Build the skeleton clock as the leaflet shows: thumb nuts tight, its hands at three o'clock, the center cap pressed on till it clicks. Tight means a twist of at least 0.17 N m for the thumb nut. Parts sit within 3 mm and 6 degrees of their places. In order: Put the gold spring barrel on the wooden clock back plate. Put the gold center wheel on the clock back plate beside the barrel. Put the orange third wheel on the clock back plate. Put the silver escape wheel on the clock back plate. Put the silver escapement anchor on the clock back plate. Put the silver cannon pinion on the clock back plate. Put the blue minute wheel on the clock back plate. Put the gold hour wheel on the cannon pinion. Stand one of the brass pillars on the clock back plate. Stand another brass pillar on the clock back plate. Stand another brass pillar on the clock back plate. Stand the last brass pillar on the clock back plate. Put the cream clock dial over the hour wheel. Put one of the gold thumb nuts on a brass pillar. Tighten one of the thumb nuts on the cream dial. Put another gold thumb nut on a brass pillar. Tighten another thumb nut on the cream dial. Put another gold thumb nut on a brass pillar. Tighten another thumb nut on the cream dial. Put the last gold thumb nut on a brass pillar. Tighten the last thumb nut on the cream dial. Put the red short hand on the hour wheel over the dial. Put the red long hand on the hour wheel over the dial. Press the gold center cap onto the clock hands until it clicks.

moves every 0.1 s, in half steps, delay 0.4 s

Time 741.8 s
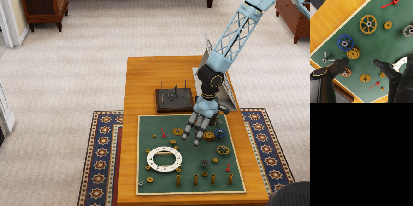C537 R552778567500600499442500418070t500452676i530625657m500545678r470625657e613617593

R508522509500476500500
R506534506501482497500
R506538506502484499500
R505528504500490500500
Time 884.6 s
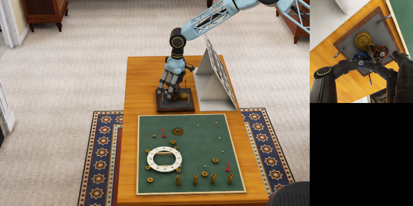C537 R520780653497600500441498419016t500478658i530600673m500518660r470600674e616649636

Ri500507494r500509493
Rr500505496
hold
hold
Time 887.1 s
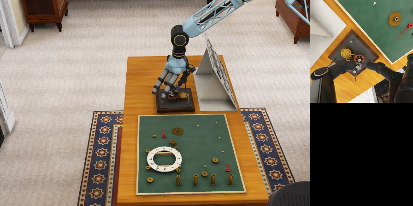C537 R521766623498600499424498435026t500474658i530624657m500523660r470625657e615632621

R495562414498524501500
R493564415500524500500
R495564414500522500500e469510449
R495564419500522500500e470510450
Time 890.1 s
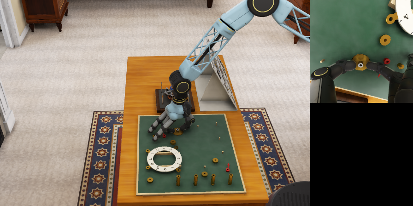C537 R521796582498600499407498465020t500477658i530624657m500520660r470625657e596642596

Rt500504500m500495500
Rt500499500m500499500
Rt500501499i500499502m500497498r500498502
Rt500502498i500494505m500496497r500493506
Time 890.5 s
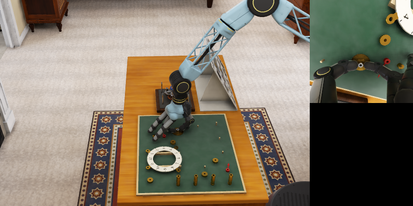C537 R521796582498600499407498465012t500480658i530624657m500515660r470625657e596642596

Ri500493506r500493506
Rt500503499i500492506m500495498r500492506
Rt500503499i500492506r500492506
Ri500492506r500492506
Ri500492505r500492505
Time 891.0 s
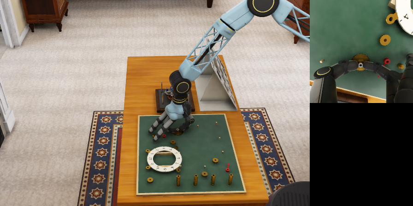C537 R521796582498600499407498465010t500480658i530620661m500514659r470620661e596642596

Ri500492505r500492505
Ri500492505m500495498r500493505
Ri500492505r500492505
R500502500i500492505r500494504
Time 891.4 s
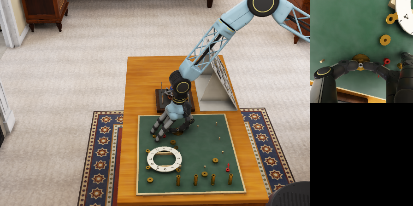C537 R520795582498600499407498465009t500481658i530610668m500513660r470611668e596642596

R501494502r500496502
R501488502
R500484500r500497501
R496484498i500498501r500497502
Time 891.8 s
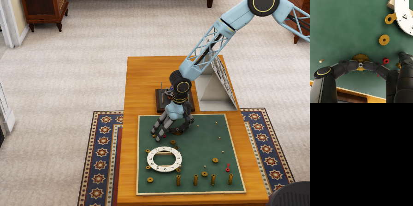C537 R520795582497600499407497465009t500481658i530606671m500513660r470607671e596642596

R497484499r500496502
R498470508
R500444523
R500432542500498500500
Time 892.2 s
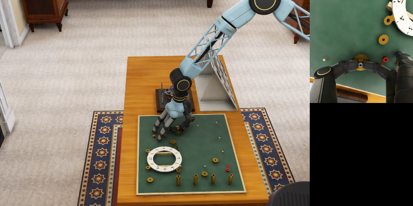C537 R521792582498600499406498465009t500481658i530601674m500513660r470603672e597639596

R500440558500494500500
R499458568499490498500
R498462571499488498500
R499462573499488498500
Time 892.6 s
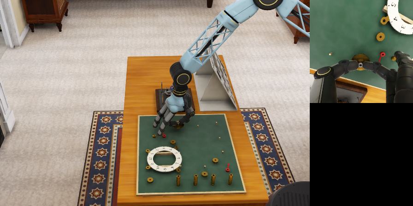C537 R521782585498600499407498464009t500481658i530601674m500513660r470600674e602633598

R498460574500488500500
R495458573500488500500e539478542
R498458571500488500500e541478541
R502466569500490500500
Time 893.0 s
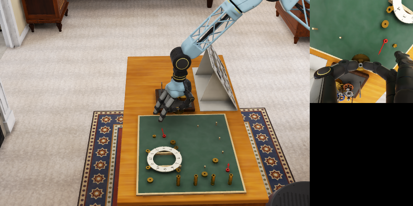C537 R521773599499600499410498457009t500481658i530601674m500513660r470600674e608630606

R500482570502490499500
R499496568501492497500
R498502571499492498500
R501502572500492500500
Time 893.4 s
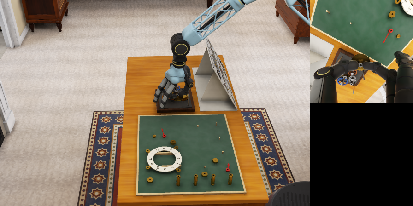C537 R521764614498600498414497450009t500481658i530601674m500513660r470600674e614628614

R498500571501492502500
R497502569500494500500
R497502569500494500500
R499506561500494500500
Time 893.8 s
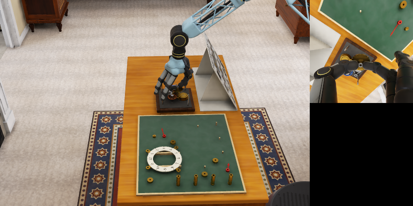C537 R522763629499600498417498444009t500481658i530601674m500513660r470600674e616631621

R498514543
R497522523
R496524509
R498516501
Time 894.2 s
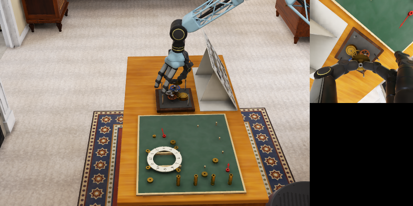C537 R521762641499600498419498441009t500481658i530601674m500513660r470600674e618635627

R499510498
hold
hold
hold
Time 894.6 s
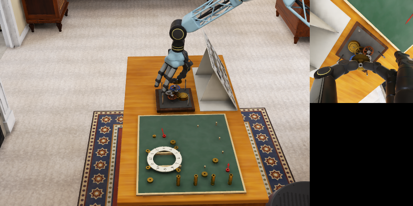C537 R521766643499600498420498440009t500481658i530601674m500513660r470600674e617637628

R497506502
R495510503
R495512503
R497512502
R497510502
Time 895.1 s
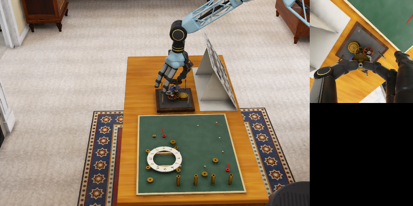C537 R521767644499600498420498440009t500481658i530601674m500513660r470600674e617637628

R497510502
hold
hold
hold
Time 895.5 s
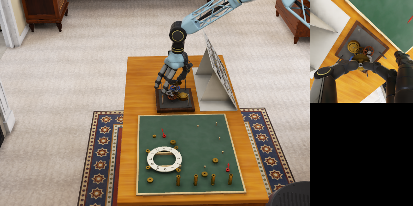C537 R521768644499600498420498440009t500481658i530601674m500513660r470600674e616639629

R497504499
R497508499
R497508499
R497508499
R497508499
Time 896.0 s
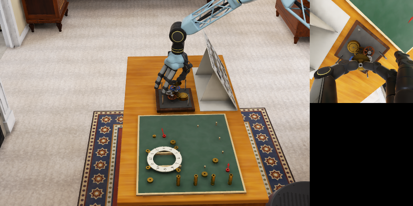C537 R521769644499600498420498440009t500481658i530601674m500513660r470600674e616639629

R497508499
R498508501
hold
R498508501
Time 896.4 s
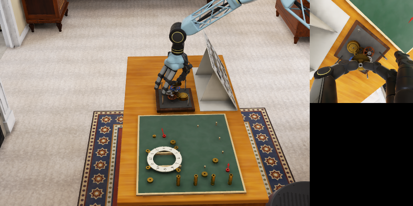C537 R521769644499600498420498440009t500481658i530601674m500513660r470600674e616639629

hold
hold
R496504500
hold
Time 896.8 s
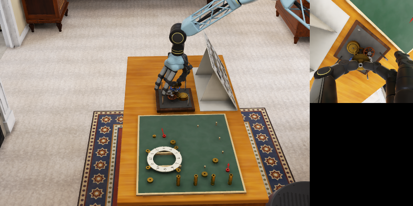C537 R521770644499600498420498440009t500481658i530601674m500513660r470600674e615640629

hold
hold
R498510501e511490507
R498518501e510494508
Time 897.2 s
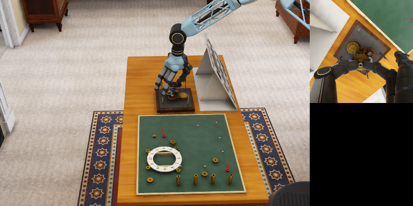C537 R521771644499600498420498440009t500481658i530601674m500513660r470600674e615640629

R498526501
R498526501
R497526499
R498524501
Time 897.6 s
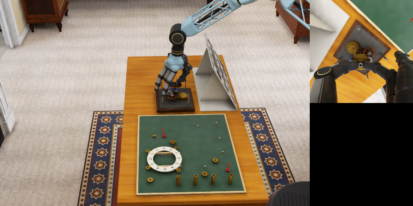C537 R521772644499600498420498440009t500481658i530601674m500513660r470600674e615641630

R498520501
R497514499
R497512499
R497512499
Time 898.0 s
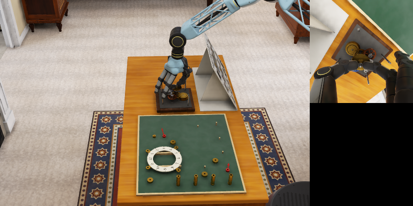C537 R521777644499600498420498440009t500481658i530601674m500513660r470600674e614644630

R498512501
R496510500
R496508500
hold
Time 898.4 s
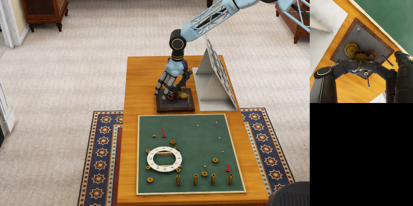C537 R521779644499600498420498440009t500481658i530601674m500513660r470600674e613645630

R498504501
hold
hold
Rt500502499m500498499
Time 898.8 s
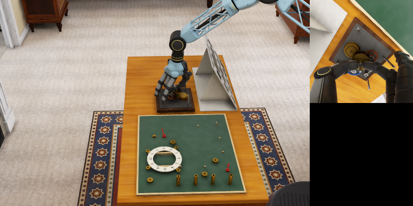C537 R521780644499600498420498440009t500481658i530601674m500513660r470600674e613645630

Rt500499500m500499500
Rm500501500
Rt500499500
Rt500499500m500501500
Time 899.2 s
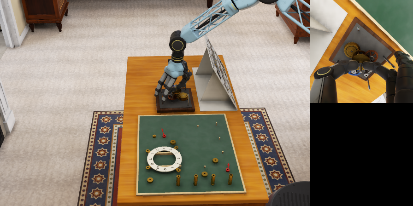C537 R521780644499600498420498440009t500481658i530601674m500513660r470600674e613645630

Rt500498500m500501500
Rt500494500i500502499m500506499r500502499
Rt500494500i500512492m500508500r500513492
Rt500497500i500516490r500516490
Ri500516489r500518488
Rt500501500i500512491m500501500r500512491
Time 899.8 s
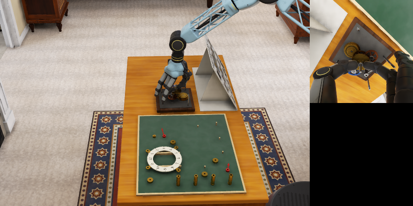C537 R521780644499600498420498440013t500478658i530601674m500515660r470600674e613645630

Ri500508493r500508493
Ri500506495
Rr500503497
hold
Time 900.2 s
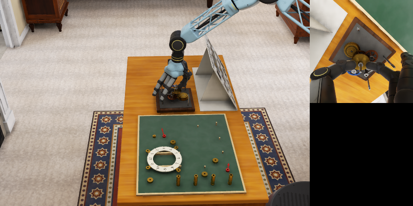C537 R521780644499600498420498440025t500474658i530617663m500522660r470618662e613645630

hold
R496476500
R496450500
R496430500
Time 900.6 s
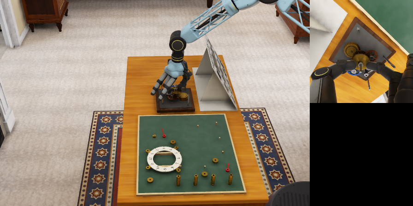C537 R521780644499600498420498440024t500475658i530625657m500522660r470624657e613645630

R498436501
R497462502
hold
R498504501
hold
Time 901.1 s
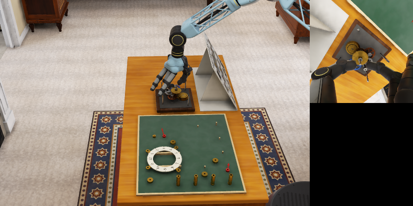C537 R521769644498600498420498440024t500475658i530625657m500522660r470624657e616638629

hold
hold
R498504466500498500500t500499500m500502500
R497504429500496500500t500498500m500503500
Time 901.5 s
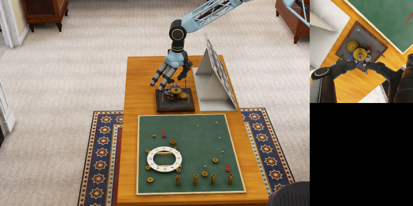C537 R521766644498600498420498440024t500475658i530625657m500522660r470624657e617637628

R496504404e502462464
R494504405502496499500e499466463
R496504409499496498500t500499500e499466463
R495500407499494498500e499464459
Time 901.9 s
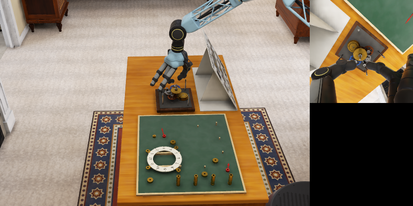C537 R521766640498600498420497440025t500475658i530625657m500523660r470624657e616635626

R496500409e499466459
R495502410500496500500e499470459
R493504411500496500500
R494504408500496500500
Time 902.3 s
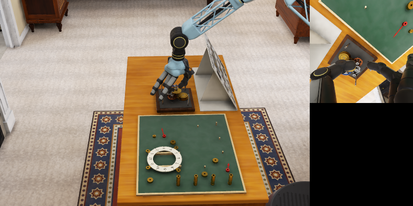C537 R521766619499600498422498437029t500473658i530625657m500525660r470624657e614631618

R493506404500496500500
R492510402497494499500
R492514397497494499500
R491514396
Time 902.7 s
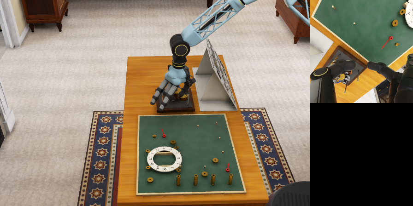C537 R520766603499600499424498435029t500473658i530625657m500525660r470624657e611628610

R493514395500496500500
R495514398500494500500
R496514400500494500500e490490452
R495512398500496500500e490492452
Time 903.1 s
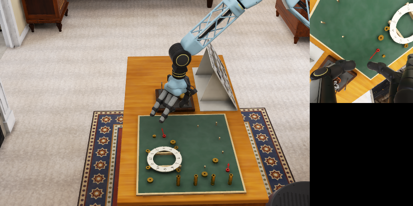C537 R520767580499600498426498433029t500473658i530625657m500525660r470624657e607628600

R494512396500496500500
R493514395500494500500
R493516395
R493516395498494501500
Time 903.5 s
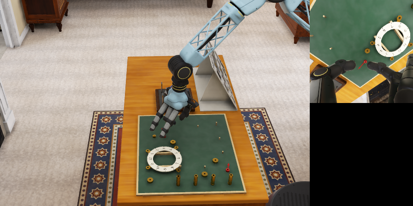C537 R519769562499600498428498431029t500473658i530625657m500525660r470624657e603628590

R495512395
R494510396500494500500
R494510396500496500500
R495514398500494500500
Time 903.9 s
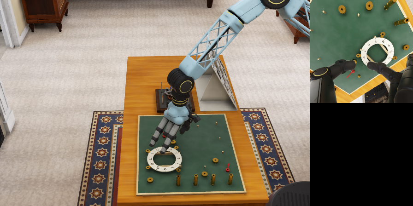C537 R519771541499600499430499429029t500473658i530625657m500525660r470624657e598631578

R493514399e490510445
R493514404498496501500
R492520425
R496524454500498500500
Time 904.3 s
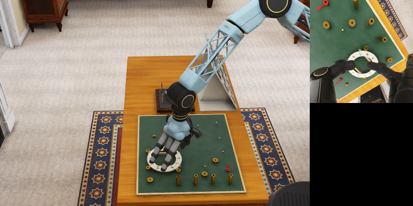C537 R518773520499600499433498426029t500473658i530625657m500525660r470624657e595634565

R498524480
R498522492
R497514499498500501500
hold
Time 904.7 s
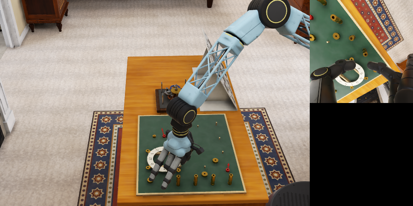C537 R518776502499600499434498425029t500473658i530625657m500525660r470624657e592639557

hold
hold
hold
R496520500
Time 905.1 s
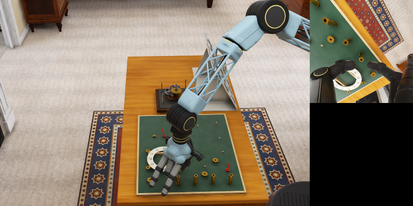C537 R518779501499600498435498424029t500473658i530625657m500525660r470624657e591641556

R493536497
R496546498
R499542498
R500532500
R499526498
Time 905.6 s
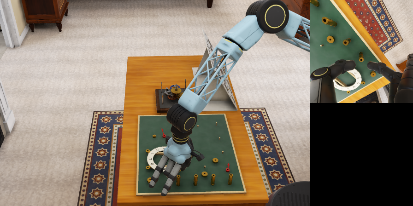C537 R517780501499600498435498424029t500473658i530625657m500525660r470624657e590643555

R497516499
hold
hold
hold
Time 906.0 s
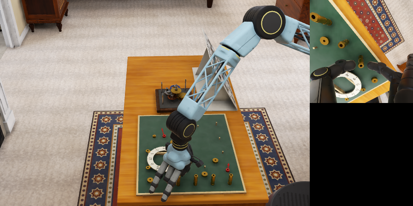C537 R517788501499600498435498424029t500473658i530625657m500525660r470624657e588646554

hold
Rt500504500m500496500
Rt500505500m500495500
Rt500505500m500495500
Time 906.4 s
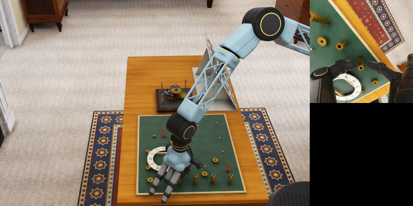C537 R517789501499600498435498424029t500473658i530625657m500525660r470624657e588647554

Rm500495500
Rt500503500m500495500
Rt500503500m500495500
Rt500503500m500495500
Rt500504500m500495500
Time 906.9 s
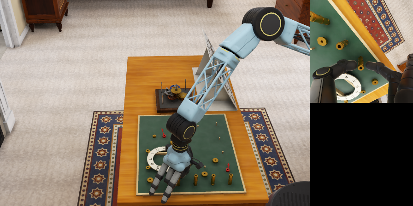C537 R518789501499600498435498424017t500478658i530625657m500519660r470624657e588647554

Rt500500499m500498499r500500501
Rt500502498i500495504m500496497r500497503
Ri500493506m500494496r500493506
Rt500504498i500493506m500493497r500493506
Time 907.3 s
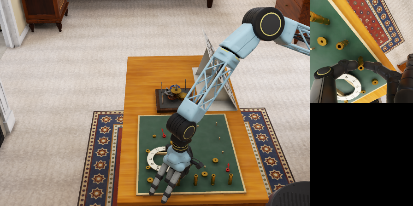C537 R517789501499600498435498424011t500480659i530625657m500515661r470624657e588647554

Ri500492506m500494497r500492506
Ri500492506r500492506
Ri500492506r500492506
Ri500492505r500492505
